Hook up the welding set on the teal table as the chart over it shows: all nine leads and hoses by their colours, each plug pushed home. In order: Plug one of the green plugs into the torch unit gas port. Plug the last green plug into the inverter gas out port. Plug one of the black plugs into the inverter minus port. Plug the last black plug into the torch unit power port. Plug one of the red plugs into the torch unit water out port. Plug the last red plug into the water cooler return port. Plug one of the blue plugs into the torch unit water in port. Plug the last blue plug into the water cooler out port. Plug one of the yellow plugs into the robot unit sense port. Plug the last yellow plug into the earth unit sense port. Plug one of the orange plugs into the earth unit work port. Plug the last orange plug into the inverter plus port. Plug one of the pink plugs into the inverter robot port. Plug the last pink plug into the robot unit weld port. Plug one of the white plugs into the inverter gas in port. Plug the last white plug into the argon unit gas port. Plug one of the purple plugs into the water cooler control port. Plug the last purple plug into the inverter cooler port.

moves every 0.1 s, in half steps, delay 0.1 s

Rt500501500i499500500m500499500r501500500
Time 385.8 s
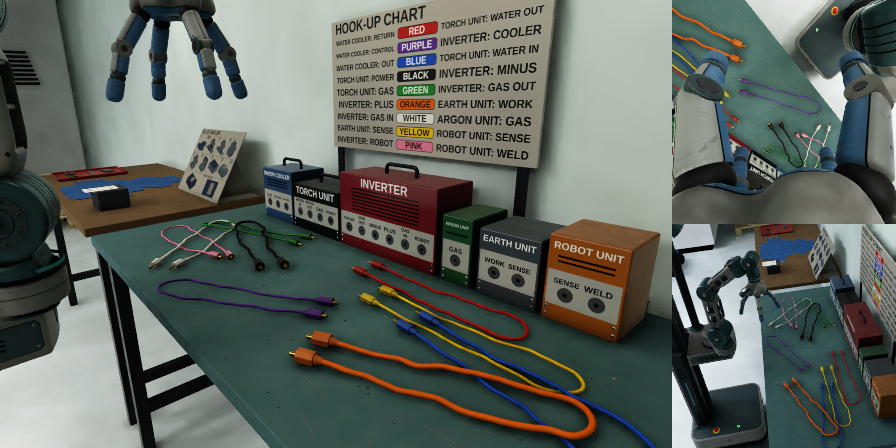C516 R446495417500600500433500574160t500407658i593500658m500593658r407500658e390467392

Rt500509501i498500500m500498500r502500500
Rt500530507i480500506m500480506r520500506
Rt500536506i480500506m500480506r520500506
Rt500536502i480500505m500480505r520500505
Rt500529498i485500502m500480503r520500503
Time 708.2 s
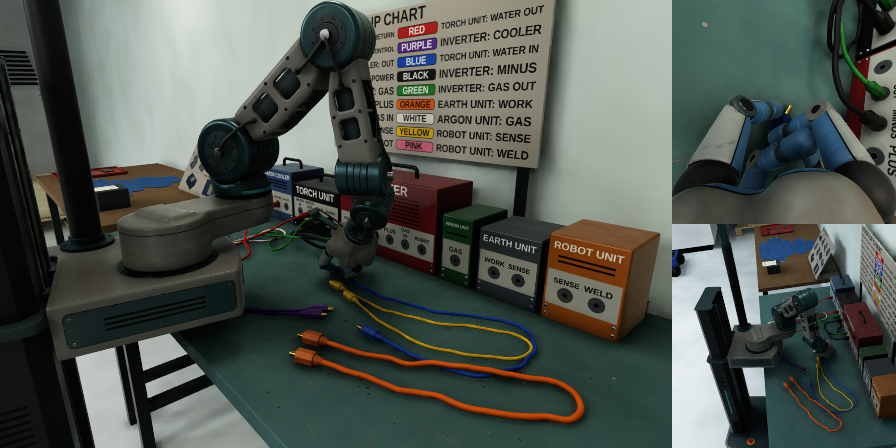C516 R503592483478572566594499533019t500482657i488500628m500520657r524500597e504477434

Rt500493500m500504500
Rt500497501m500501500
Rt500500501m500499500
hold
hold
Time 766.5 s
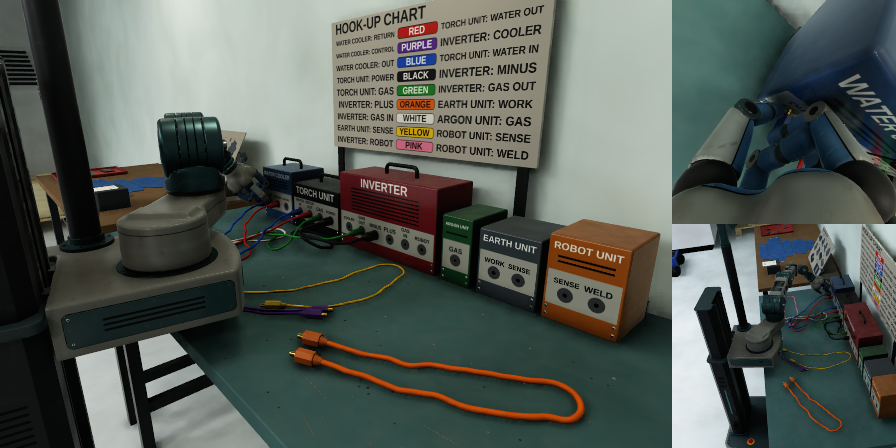C516 R440581609557575534551500414012t500488660i487500629m500519658r523500597e409517524

Rt500500497
Rt500497498
Rt500498497
Rt500501497
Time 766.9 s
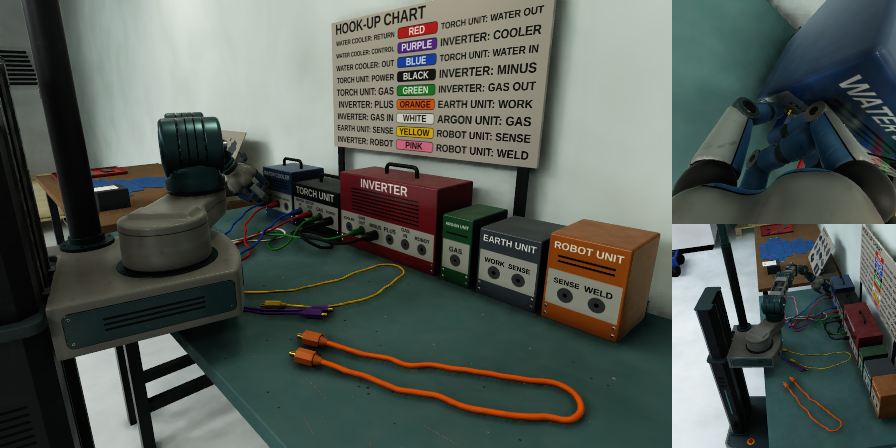C516 R440582609557575533551499414013t500486657i486500628m500518658r523500597e409518524

R507500504t500504498
Rt500506500
R500500500500500500500t500508501
hold
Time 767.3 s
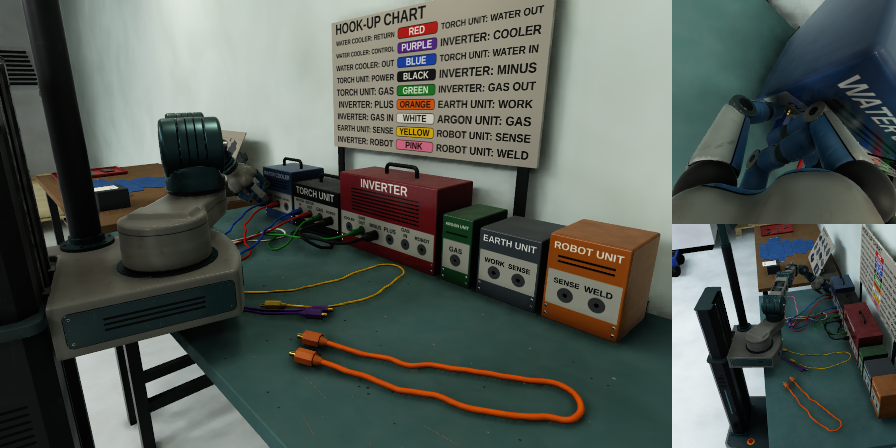C516 R440582609557575534551500414012t500487657i486500628m500518658r523500597e409517524

Rt500508500
hold
hold
Rt500494500m500495497
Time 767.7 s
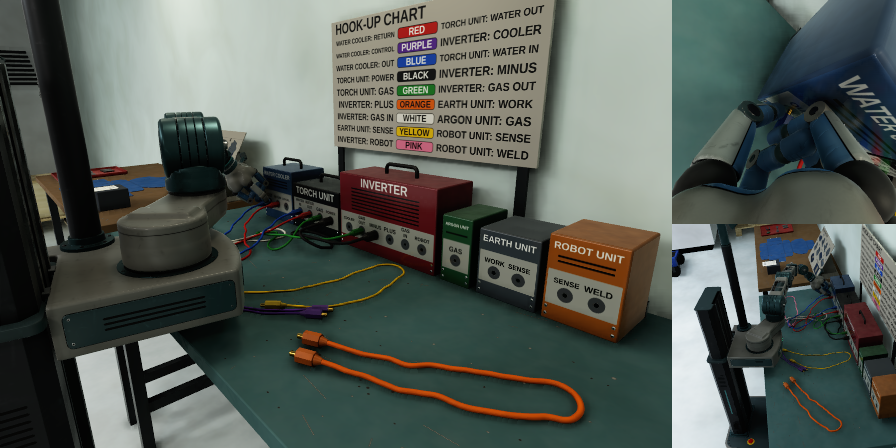C516 R440581609557575534552500414012t500489660i487500628m500520659r523500597e409517524

Rt500492500m500505500
Rt500492500
Rt500492499m500505500
Rt500493499m500501499
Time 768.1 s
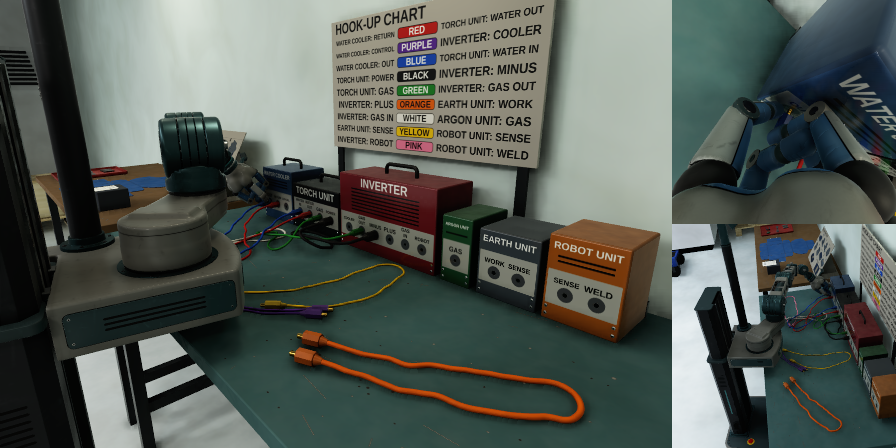C516 R440582609557575533551499414019t500486659i487500628m500523658r523500597e409517524

Rt500491499m500498499
Rt500486502
Rt500483506
Rt500490505m500499500
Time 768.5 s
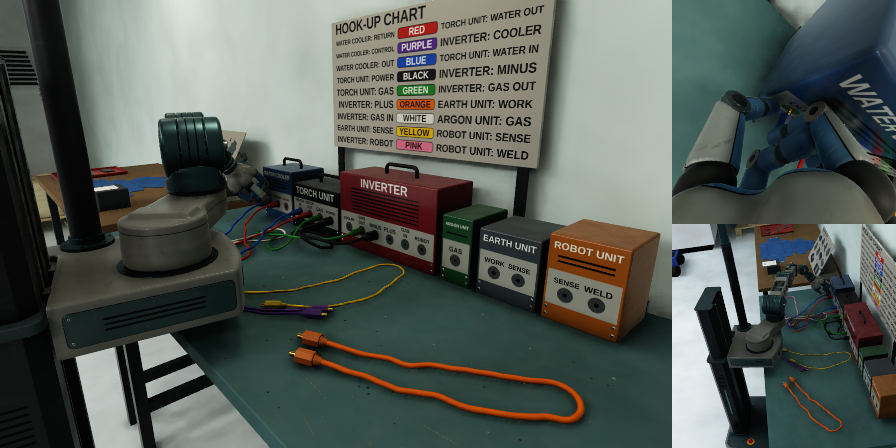C516 R440582608557575533551499414029t500475657i487500628m500523658r523500597e409517524

Rt500500503
Rt500507502m500498500
R511502502t500507501m500496499
Rt500509500m500494498
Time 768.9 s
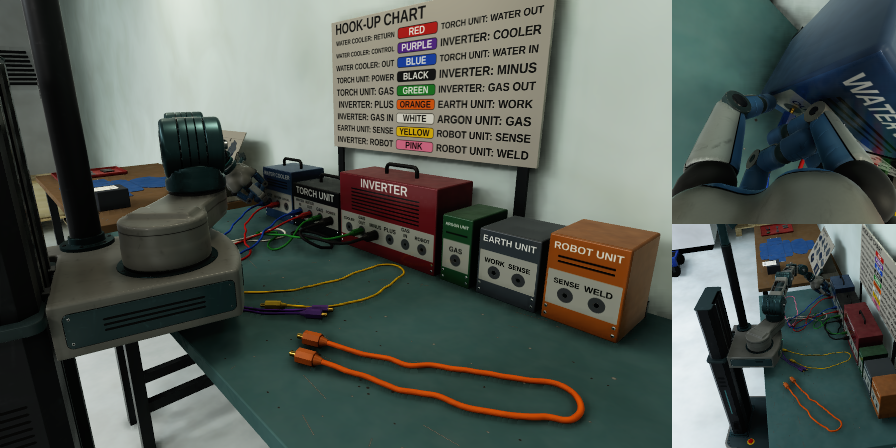C516 R439581609556575534552499415031t500474661i487500628m500524658r523500597e409517524

Rt500507499m500492497
Rt500503498m500492496
R507498497500500500500t500494499m500492496
R500494490500496500500t500493499
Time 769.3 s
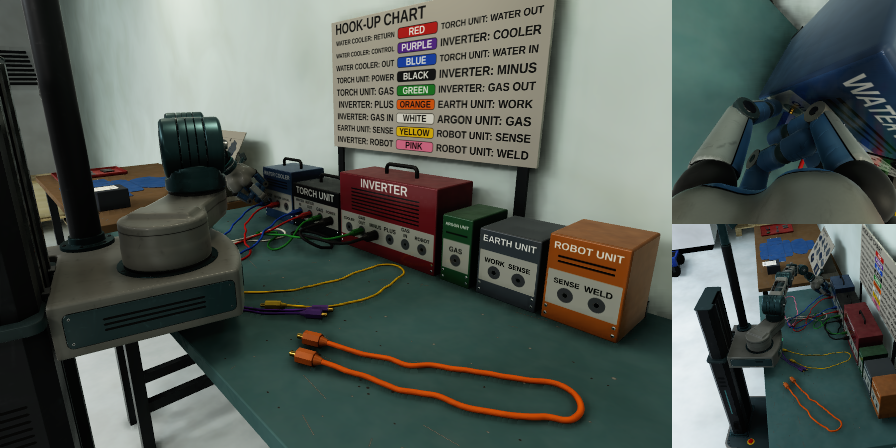C516 R439582609556575534552499414019t500484660i487500628m500522658r523500597e409517524

R492494483501490503500t500493499m500495498
R486498478499484504500t500493500m500499500
R486504478499482502500t500498501m500504502
R488510482502486497500t500501501m500506503
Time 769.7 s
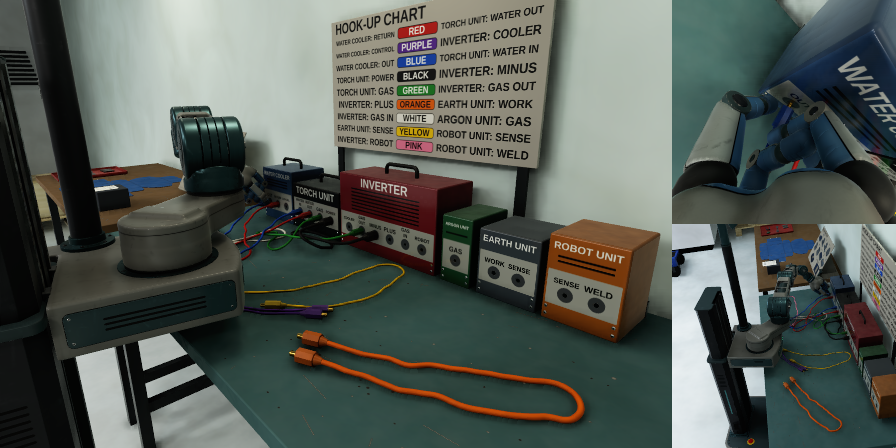C516 R439581606553576537557500418023t500475659i487500629m500517655r523500597e416513520

R489510488505494496500t500503500m500504502
Rt500503499
Rt500502498
hold
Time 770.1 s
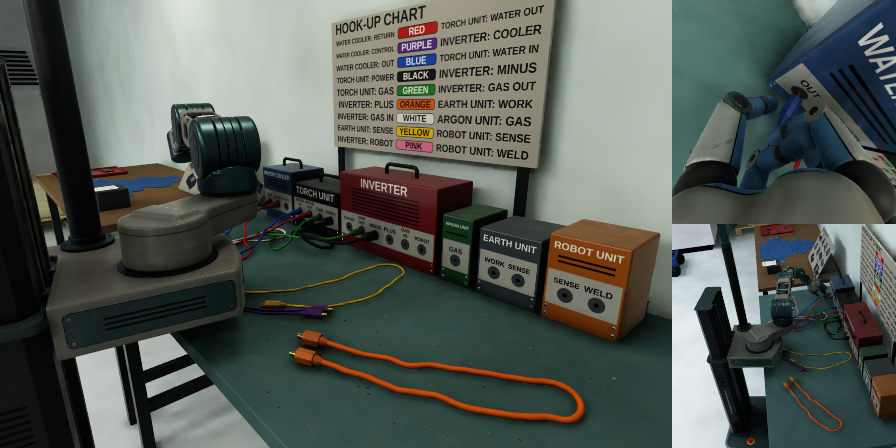C516 R436583603552574542562501422026t500477659i487500629m500522658r523500597e417512516

hold
hold
hold
R496498499498498499500
R493498500498496499500
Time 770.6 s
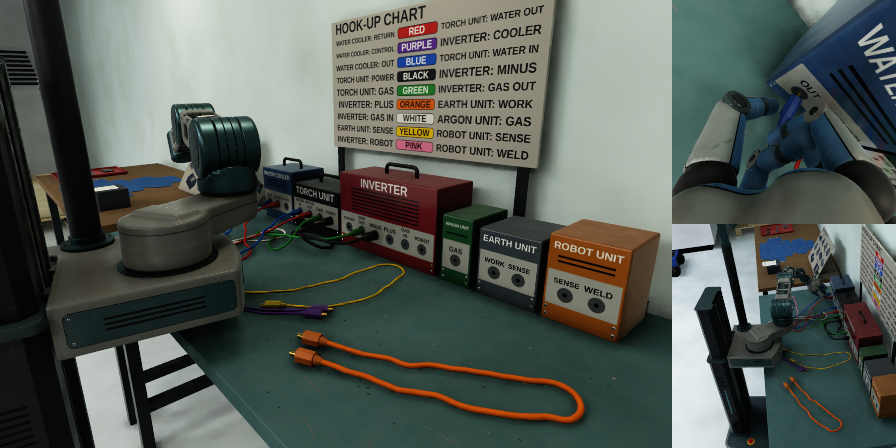C516 R436583603552574542562500422025t500478658i487500629m500522658r523500597e417512516

R493498500
hold
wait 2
Rt500508501m500491498
hold
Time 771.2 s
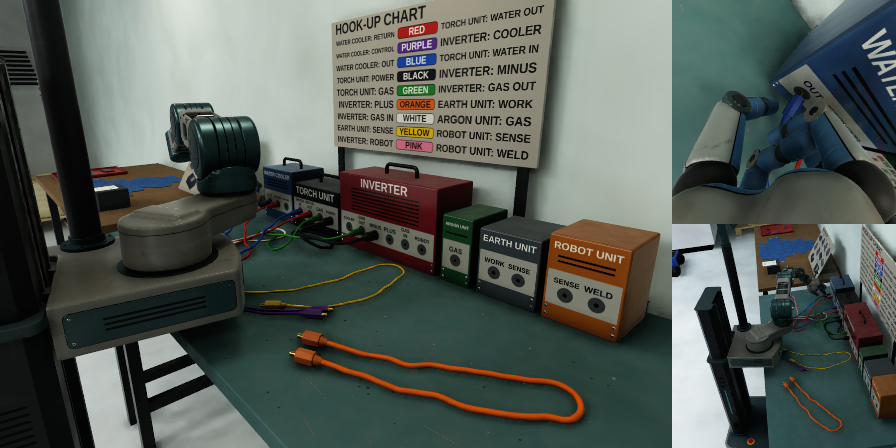C516 R435582603552574542564500423025t500478658i487500629m500522658r523500597e417512515

Rt500509500m500491497
Rt500507499m500490496
Rt500508498m500490496
R500500500t500511496
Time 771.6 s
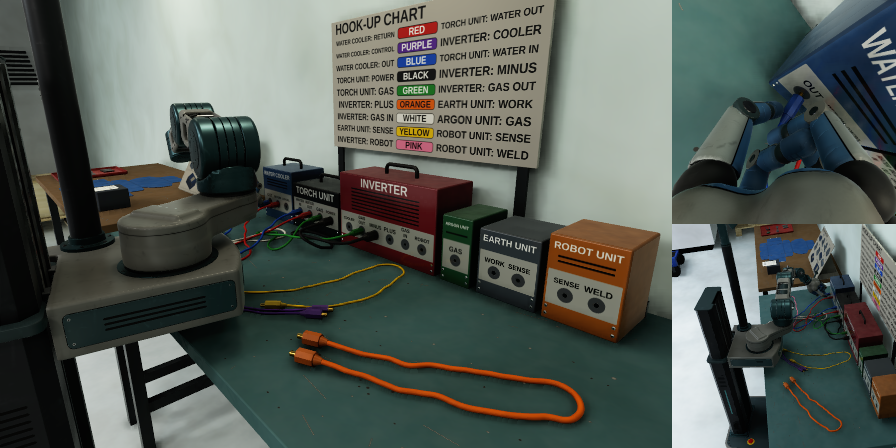C516 R435582603552574542564500423010t500486659i487500629m500516657r523500597e417512515

Rt500513494m500491496
Rt500514492
Rt500513492m500490495
Rt500509493
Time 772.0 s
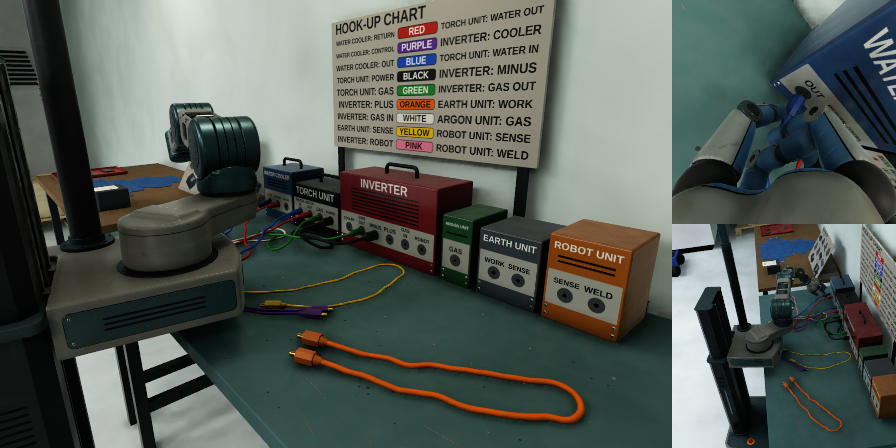C516 R434582603552574542564500423005t500493657i487500629m500516658r523500597e417512515

hold
hold
hold
R502498504
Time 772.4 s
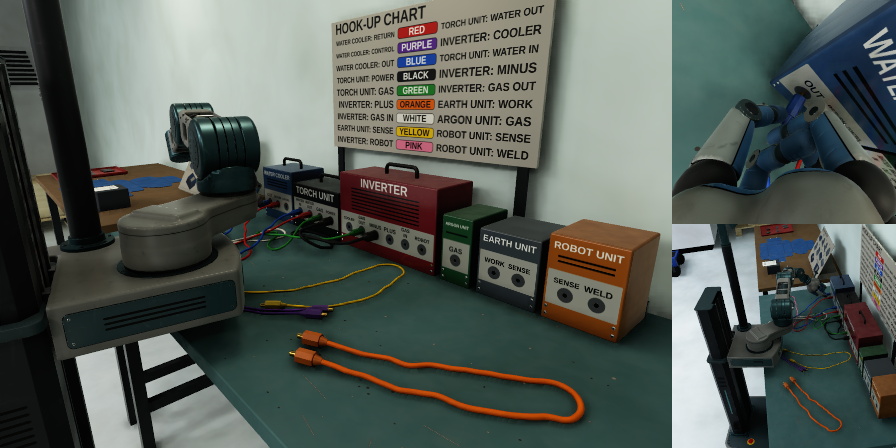C516 R435582603552574542564500423005t500493656i487500629m500516657r523500597e417512515

R503496509
R506496509
R509498508
R513498509t500495504
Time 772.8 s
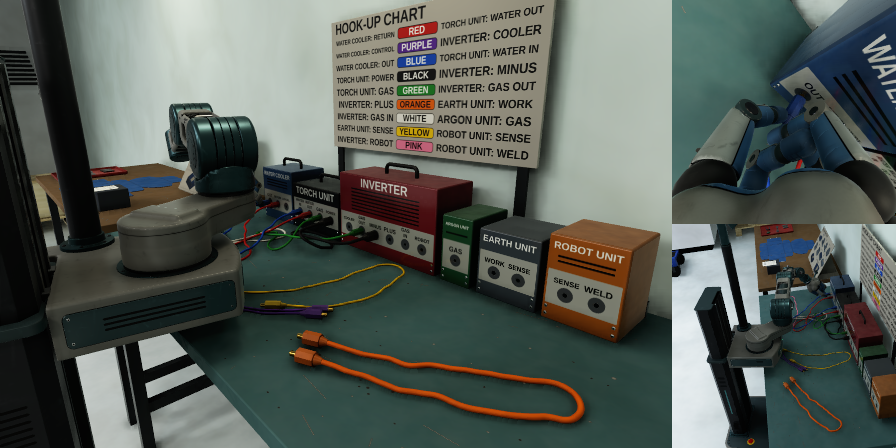C516 R434582604552575542564499423005t500493655i487500629m500517658r523500597e416512516

R515498510t500494505
R518500510t500494505
R519500511t500497503
R523500513t500502500
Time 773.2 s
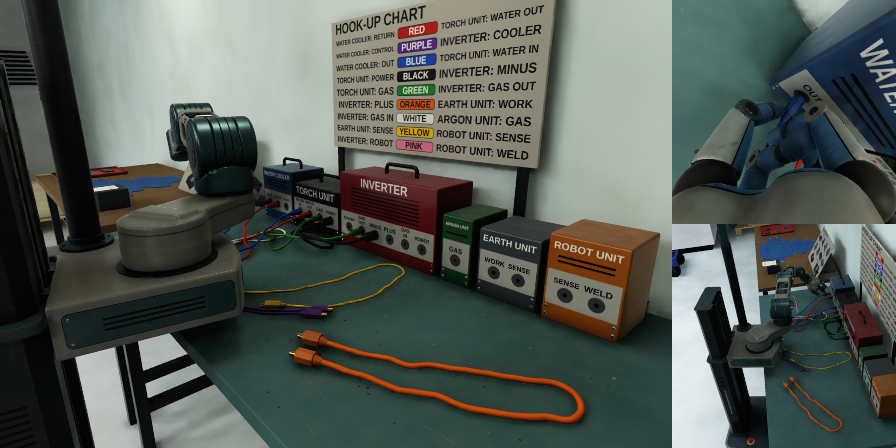C516 R435582604552575542564499423008t500486660i487500629m500513656r523500597e417512516

R523498513t500508495
R523498513
hold
R517500511t500511493
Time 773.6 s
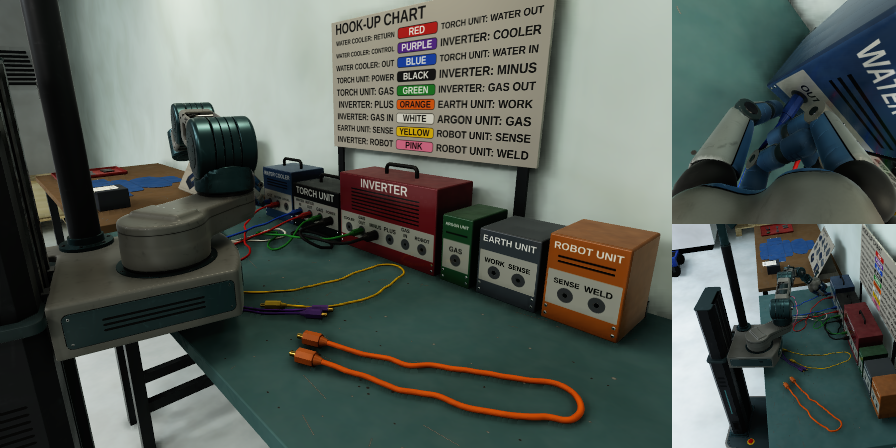C516 R436582605552575542564499423008t500485660i487500628m500512655r523500597e417512517

Rt500514492
Rt500517490
R513498509t500520488
R511500505t500519489
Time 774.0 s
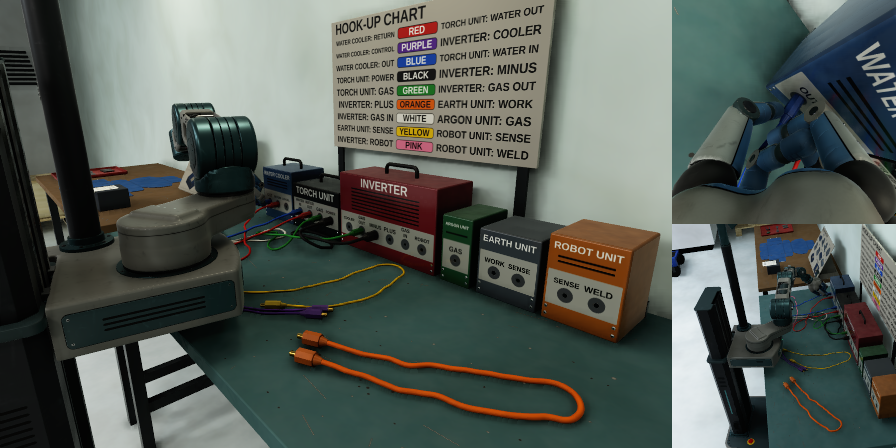C516 R436582605551575542564499423007t500488658i487500628m500514655r523500597e417512517

R508502498
R506502494
R505502496
Rt500498502
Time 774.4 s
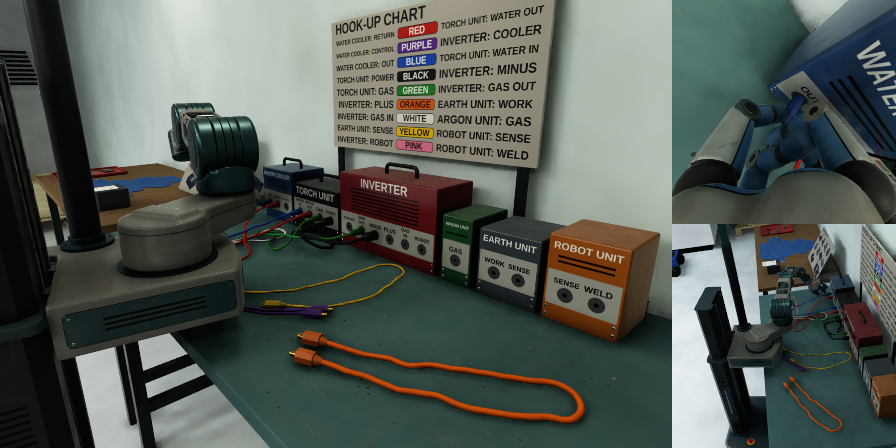C516 R436582605552574543564500423005t500492656i487500629m500516657r523500597e418512516

Rt500496504
Rt500496504
hold
Rt500494501m500504499
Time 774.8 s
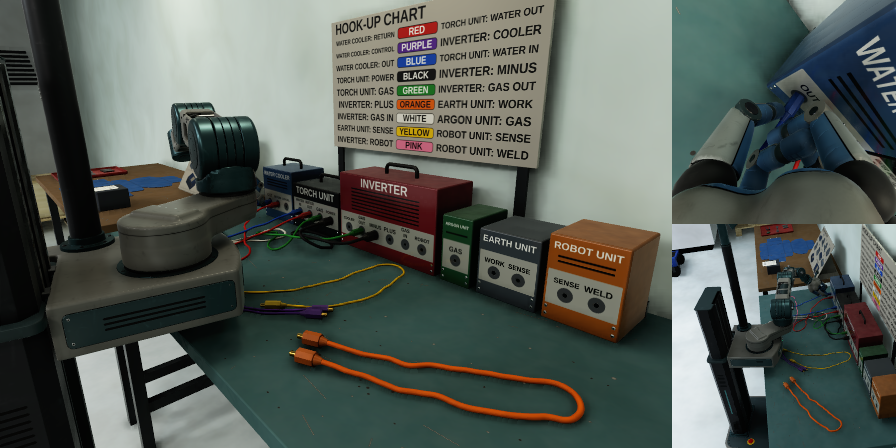C516 R436582604552574542564500423006t500487660i487500629m500513656r523500597e418512516

Rt500492499m500505500
Rt500492499m500505500
Rt500493499m500505500
Rt500494498m500507500
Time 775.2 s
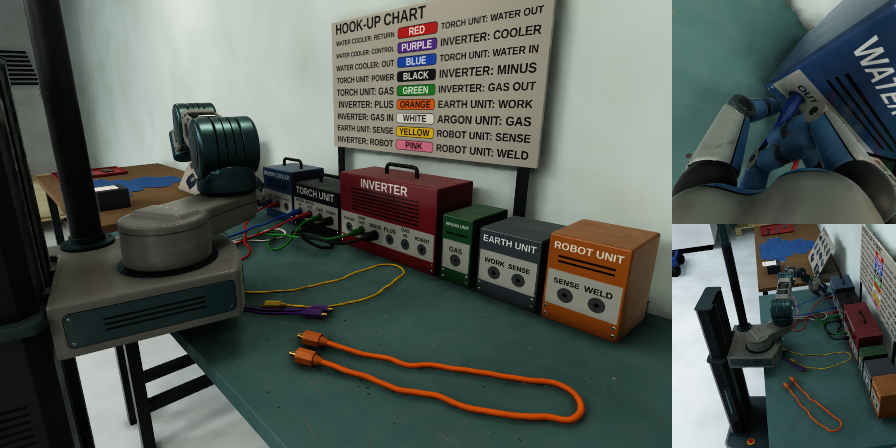C516 R437582605552574542563500423019t500478660i487500629m500517655r523500597e418512516

Rt500499498m500506501
Rt500502499m500503502
hold
Rt500502500
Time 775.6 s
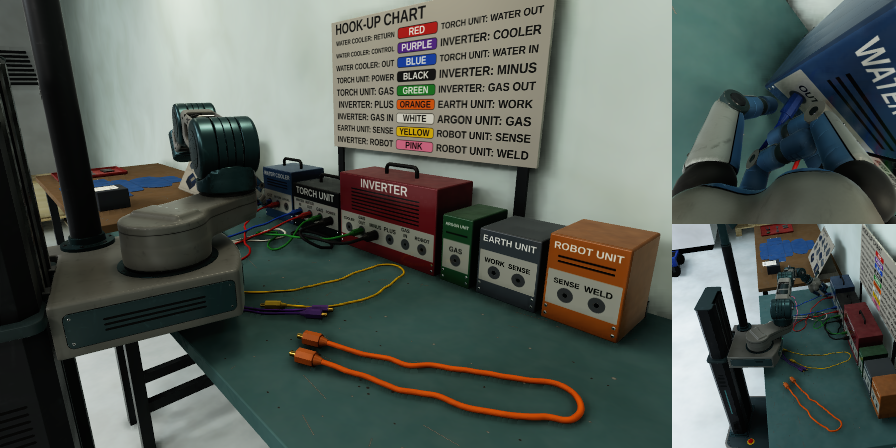C516 R437582605552574542564500423026t500477658i487500629m500523657r523500597e418512516

hold
hold
R490480491
R477462480
R465446469
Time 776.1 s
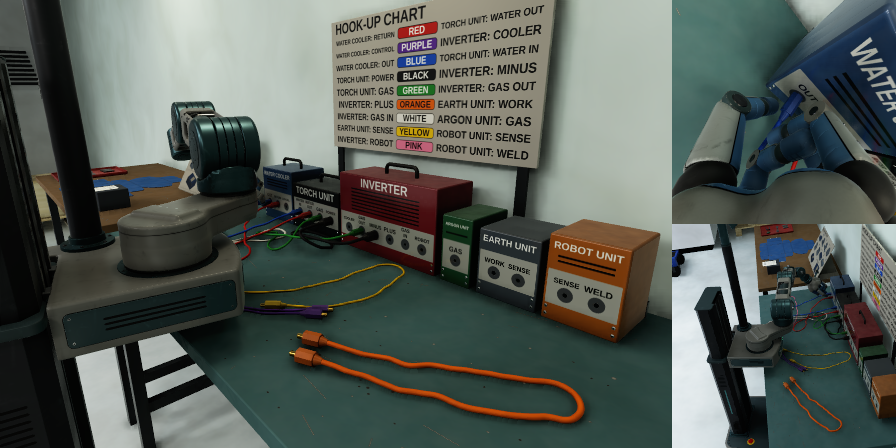C516 R435580604552574543564500423026t500478658i487500629m500522657r523500597e418511516

R463442465
R459440465
R460446466
R464454471
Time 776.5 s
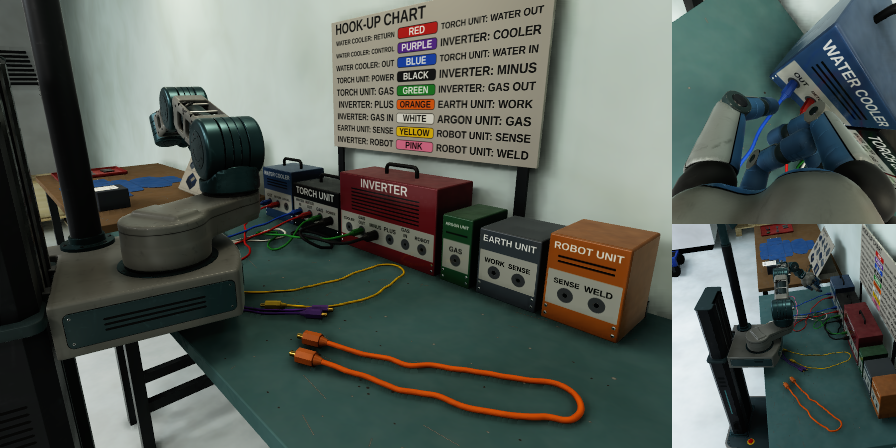C516 R426567596551574543564500423026t500478658i487500629m500522657r523500597e414501509

R472464477
R483478486
hold
hold
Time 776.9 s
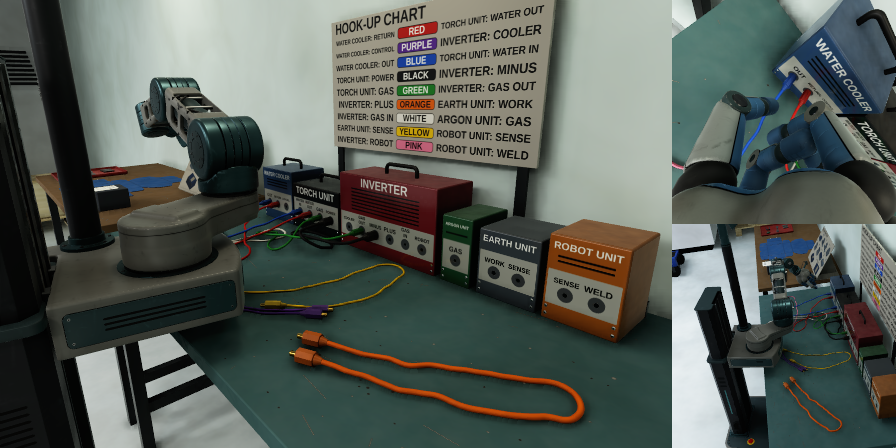C516 R422562592552574543564500423026t500478658i487500629m500522657r523500597e411498507

hold
hold
B499500500
B490500500
B476500500
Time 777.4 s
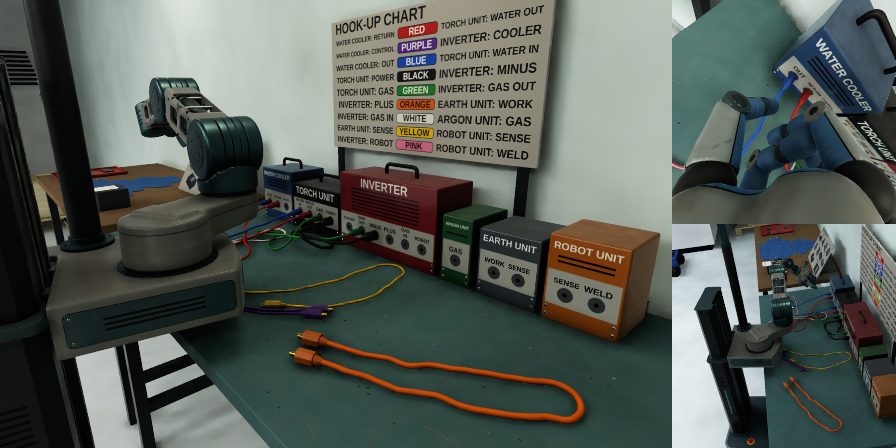C516 R422562593552574542564500423026t500478658i487500629m500522657r523500597e411498507

B462500501
B455500501
B456500501
B465500500
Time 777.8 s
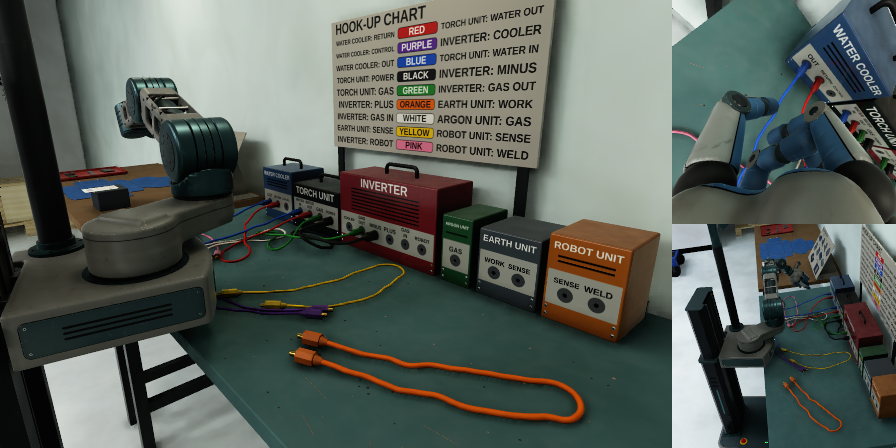C516 R407562584552574542564500423026t500478658i487500629m500522657r523500597e394498498

B480500500
hold
hold
hold
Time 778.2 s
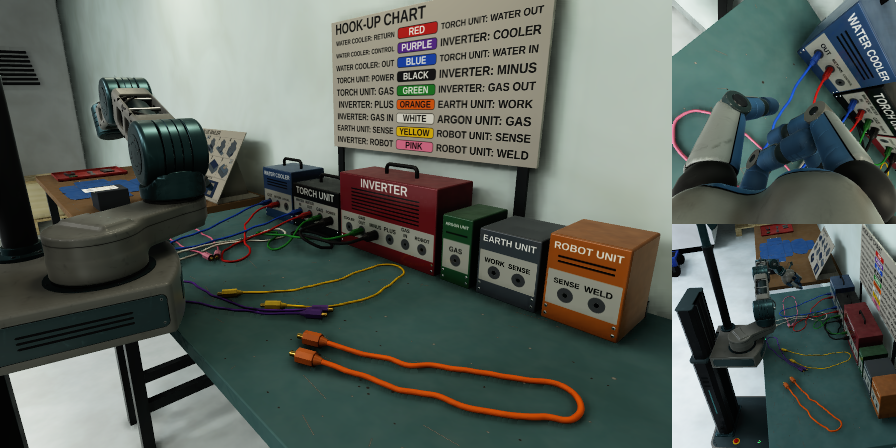C516 R400562581552574543564500423026t500478658i487500629m500522657r523500597e389498496

hold
hold
hold
R515492481
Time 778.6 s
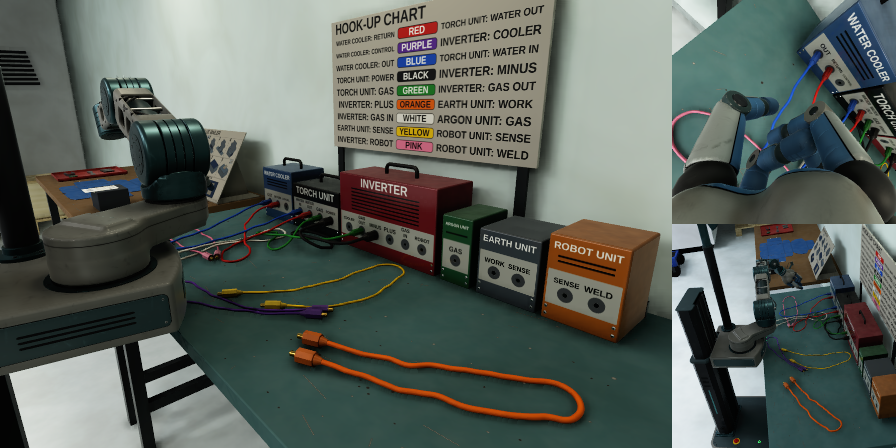C516 R401562581552574542564500423026t500478658i487500629m500522657r523500597e390498496

R532484464499496502500
R550480444497486505500
R559482434492476509500
R566484424489470509500
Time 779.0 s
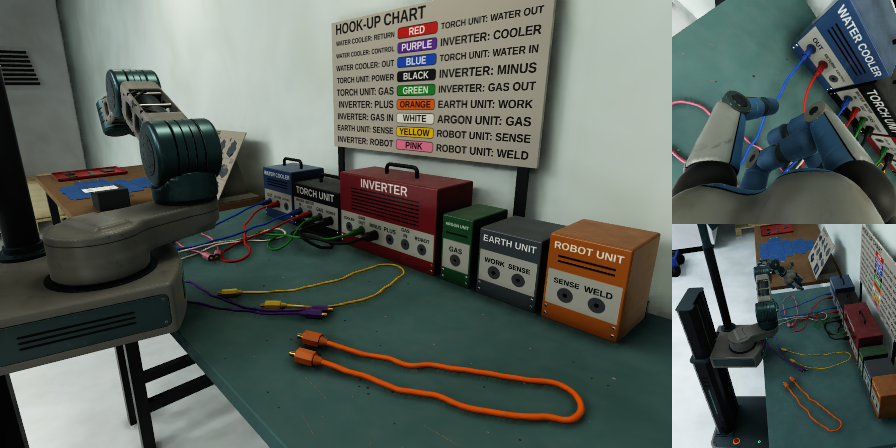C516 R408559573548576545569500427026t500478658i487500629m500522657r523500597e404490484

R569484419488466511500
R569486416488464511500
R570486414486464510500
R570488414487466508500
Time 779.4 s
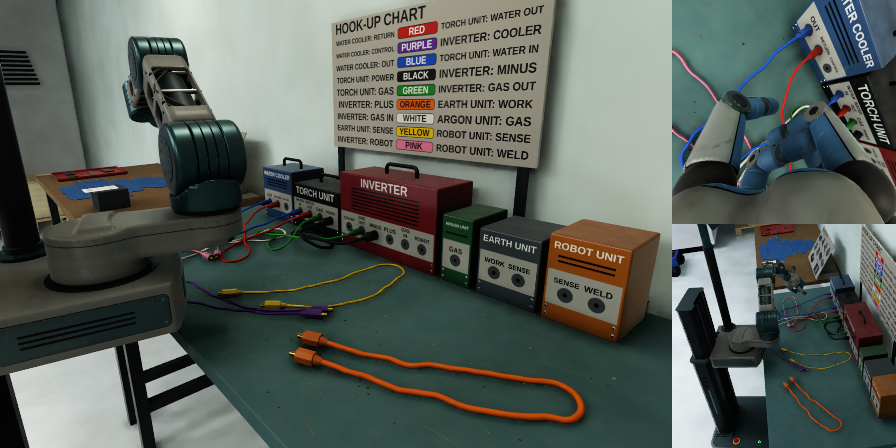C516 R421556557531582548584500446025t500478658i487500629m500522657r523500597e426477462

R569488416487466508500
R570490414487464505500
R570490414487464505500
R567492415488464504500
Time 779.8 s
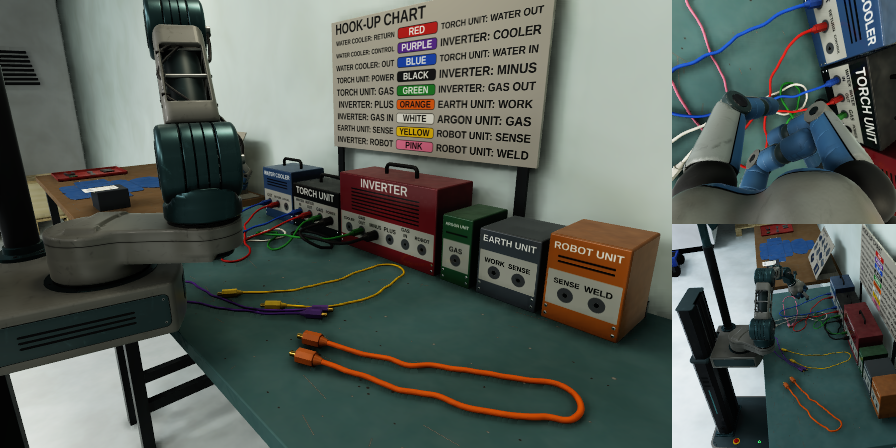C516 R435554539517586547595499468025t500478658i487500629m500522657r523500597e440467443

R567494415491464503500
R565496414491464503500
R565496414492466502500
R562498419494470501500
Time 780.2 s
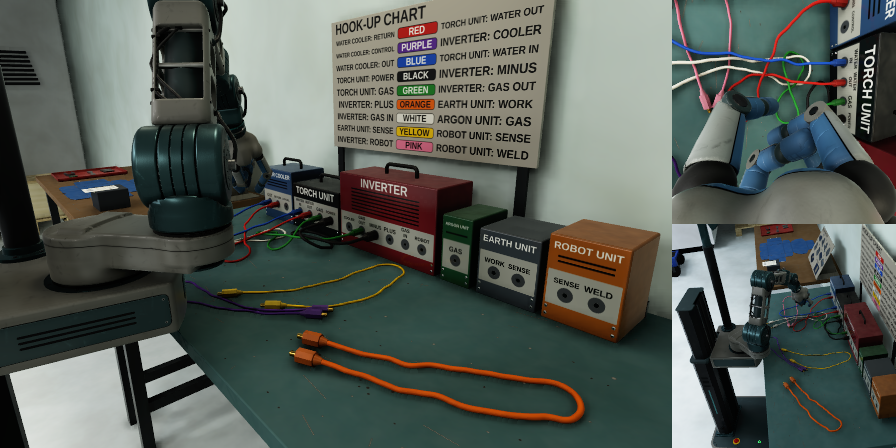C516 R447553523505589545599500490025t500478658i487500629m500522657r523500597e447462430

R555500422494474501500
R549502424496478502500
R546504428499480502500
R543506430502474501500
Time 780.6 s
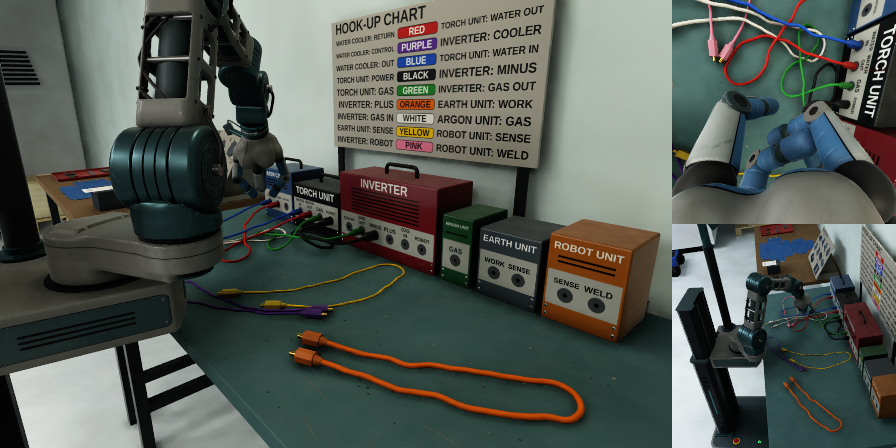C516 R458553507496590542600500509025t500478658i487500629m500522657r523500597e452459416

R541508429502466501500
R543510425503458502500
R545512419508452503500
R548514412511448505500e537516467
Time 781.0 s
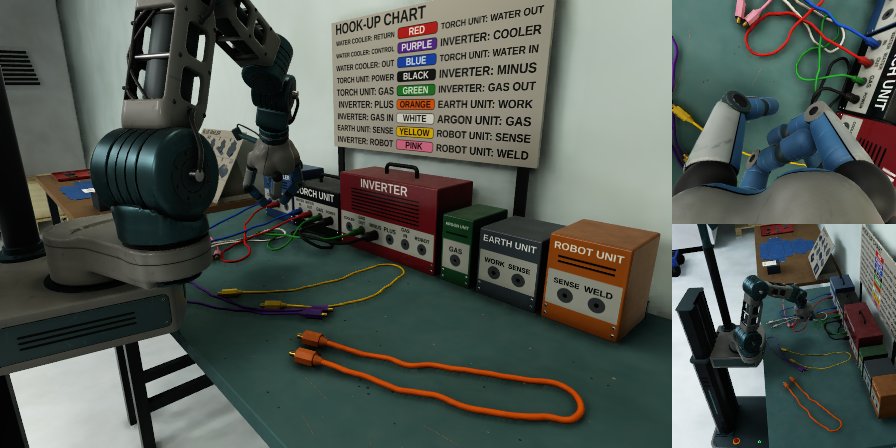C516 R467554490484589542593500536025t500478658i487500629m500522657r523500597e456458405

R548516407512448508500e548526472
R551520404512446511500
R550522404513444513500
R548524407513444516500
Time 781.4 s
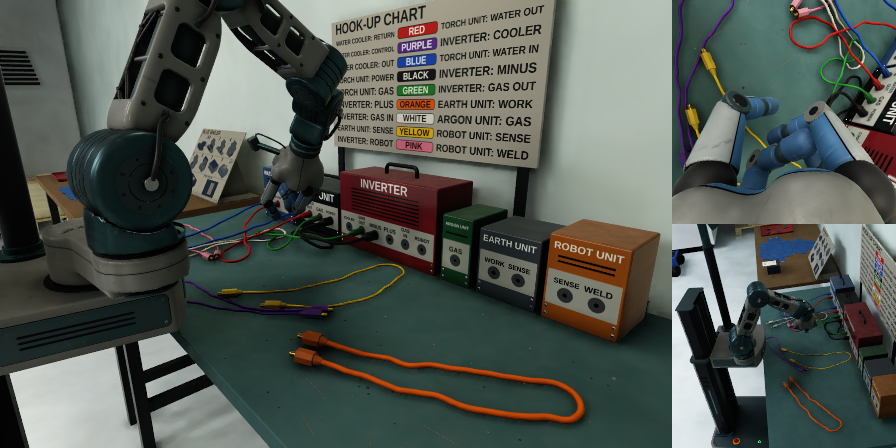C516 R475557473466585541577499564025t500478658i487500629m500522657r523500597e464462401

R546524410512448518500
R542524417511450519500
R537526424508454520500
R533528433505458521500
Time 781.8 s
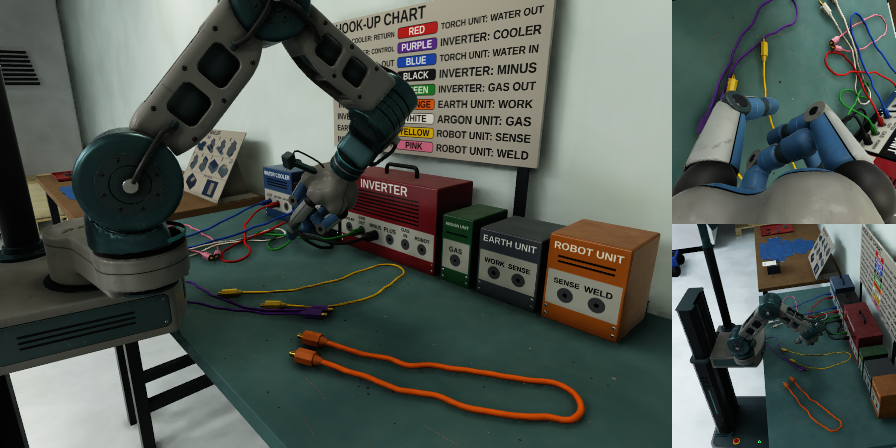C516 R484561454443576532548499588025t500478658i487500629m500522657r523500597e483472399

R529528440505464518500
R523528455503472514500e563540518
R515526467500480510500e542526516
R507516483
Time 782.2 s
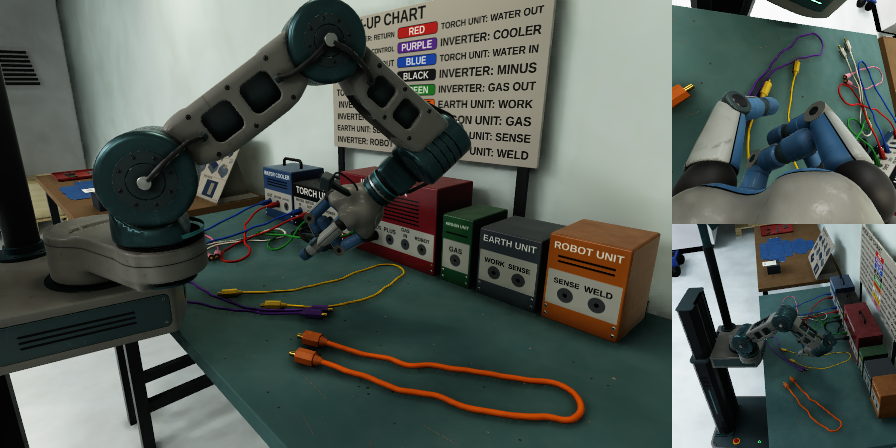C516 R490567440427566518523498597025t500478658i487500629m500522657r523500597e500484401

hold
hold
R501502503
hold
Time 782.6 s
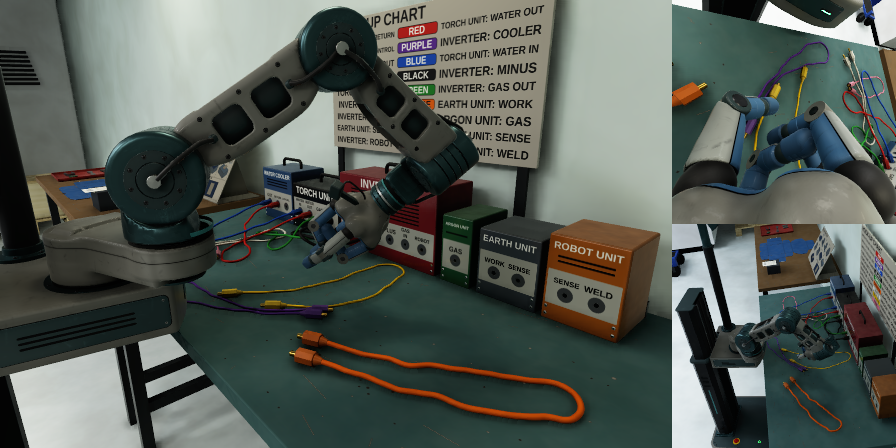C516 R491568438426565516520499598025t500478658i487500629m500522657r523500597e501485401

R489502509
R470504523499498502500e487482520
R453510538499492502500
R439516551500480500500
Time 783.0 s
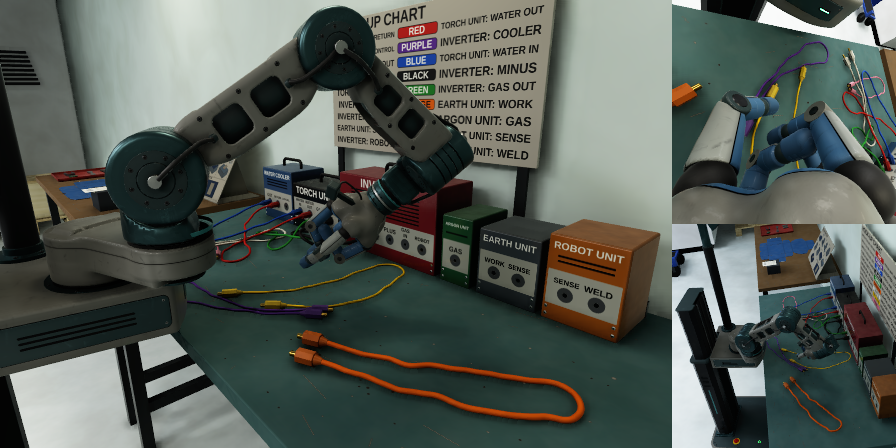C516 R487569441425564515519500598025t500478658i487500629m500522657r523500597e499483405

R431522555498472499500
R428526557498470499500
R431528552500472500500
R438530542500476500500
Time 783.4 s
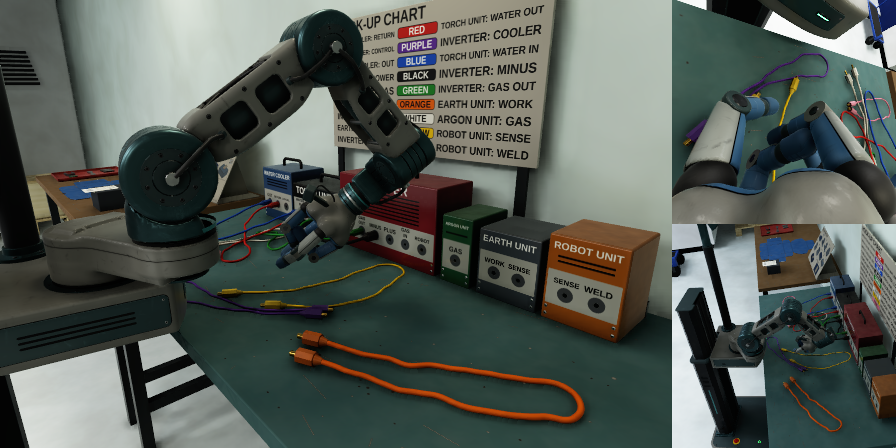C516 R472574452424565499500501600025t500478658i487500629m500522657r523500597e495484420

R448530530500482500500
R459530521501486498500
R474522509501492498500
R489512502
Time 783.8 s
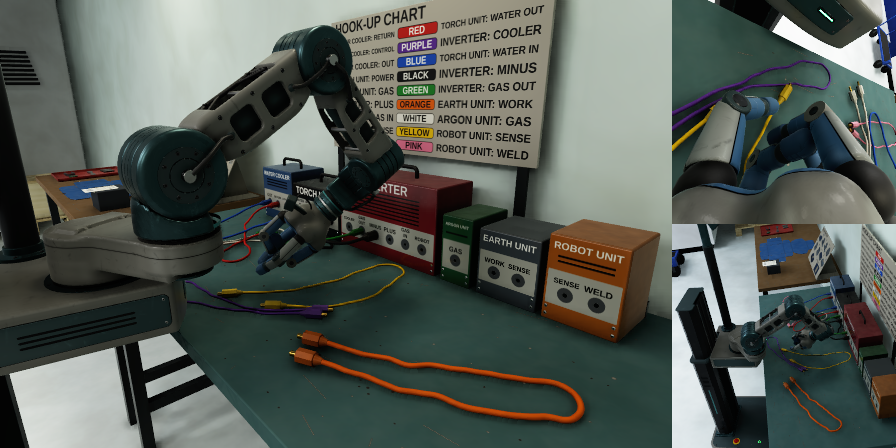C516 R462580458424565489487501599025t500478658i487500629m500522657r523500597e492487429

hold
hold
hold
Rt500509500m500495500
hold
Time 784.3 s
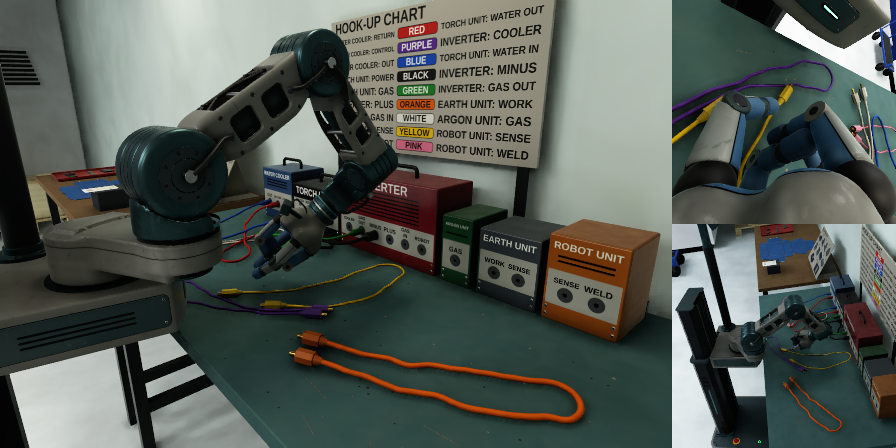C516 R462581458425565489487500599025t500478658i487500629m500522657r523500597e492487429

Rt500509499m500495500
Rm500495500
Rt500502500m500495500
Rm500495500
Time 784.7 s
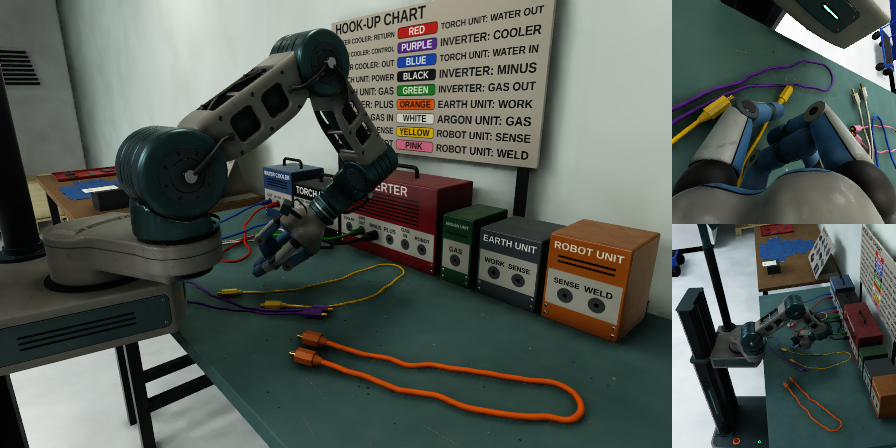C516 R462581458425565490487500599010t500488657i487500629m500517657r523500597e492487429

hold
hold
hold
R482502498
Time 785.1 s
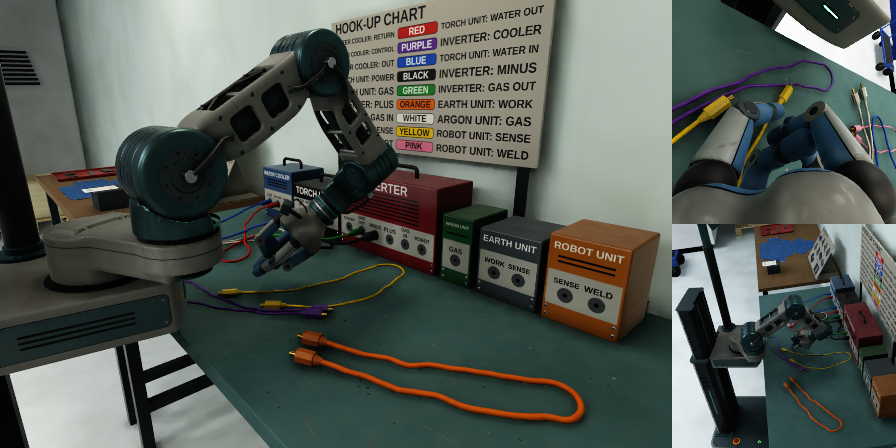C516 R462581458425565490487500599004t500489658i487500629m500512657r523500597e492487429

R463504497
R451510494501502496500e467490492
R451516494501502491500
R457520493502502489500
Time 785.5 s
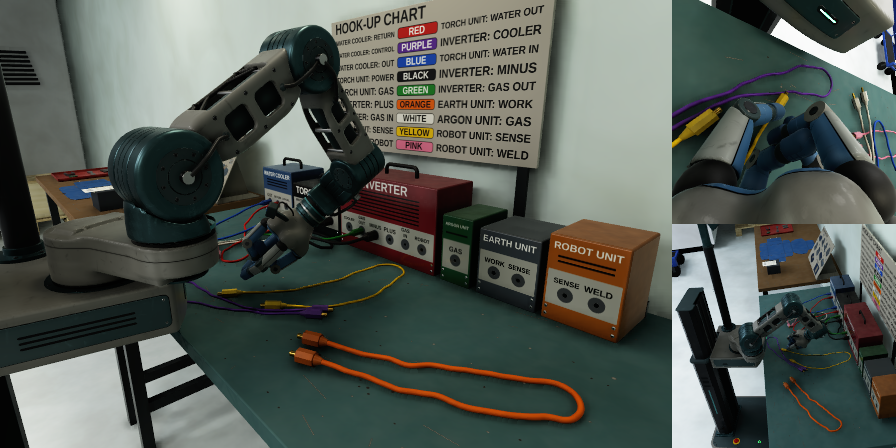C516 R453583457426567490487501599004t500489658i487500629m500512657r523500597e486485428

R463522494502502489500
R472524495501502491500
R481522497
R488520499501500496500
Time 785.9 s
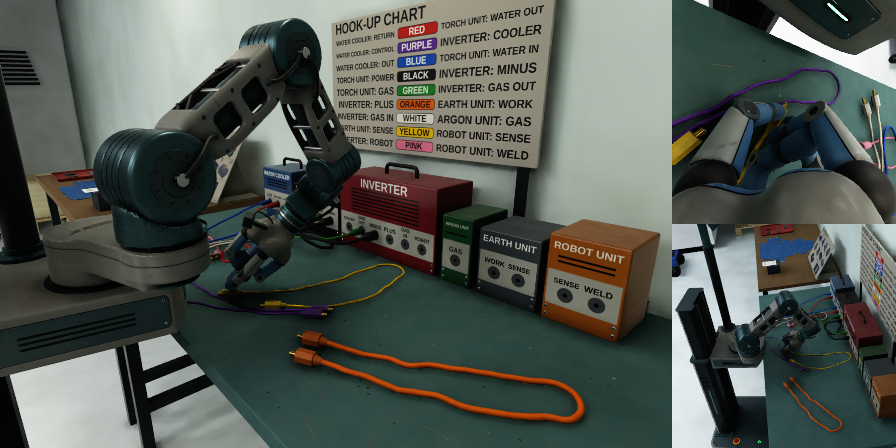C516 R447587456430571492489500599004t500489658i487500629m500512657r523500597e481483427

R496516499
R498510499
R502504501
R507502507m500500501
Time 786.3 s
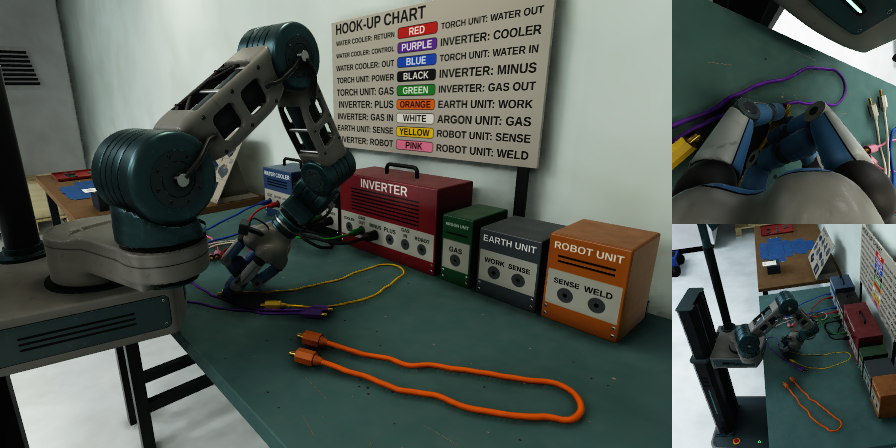C516 R446590456431572492488500599004t500489658i487500629m500512657r523500597e481484429

R513500513
R516500516t500500499m500499501
R516502516
R509502511t500501498m500498500
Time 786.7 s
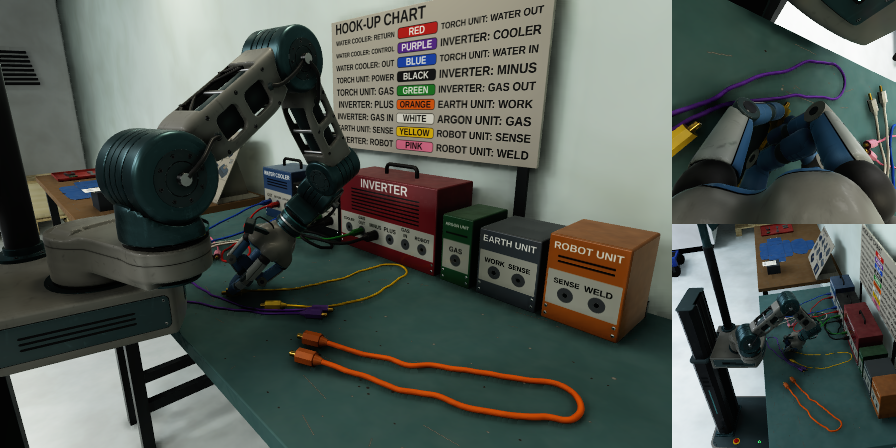C516 R449590458431572492488500599005t500488658i487500629m500512658r523500597e482485430

R504500505t500502498m500498499
R502496501
R502492501
Rt500500502m500501499
